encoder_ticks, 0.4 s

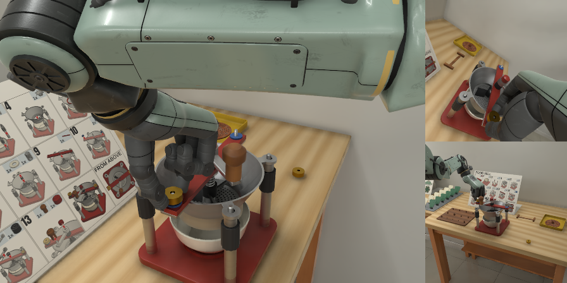R joints -27 42 47 -34 -105 113, 671 171 186, 0 0 -100, 1 -100 0, 10, tips 20 35 148, 21 75 150, 8 53 76, -14 51 68. Torso joints 840. Base. Camera 387 444 482, 54 -68 -50, -79 -61 -2
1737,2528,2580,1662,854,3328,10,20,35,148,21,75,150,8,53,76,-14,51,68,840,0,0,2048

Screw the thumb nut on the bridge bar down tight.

1733,2511,2612,1652,860,3292,11,20,34,148,21,76,150,8,53,76,-14,50,68,840,0,0,2048
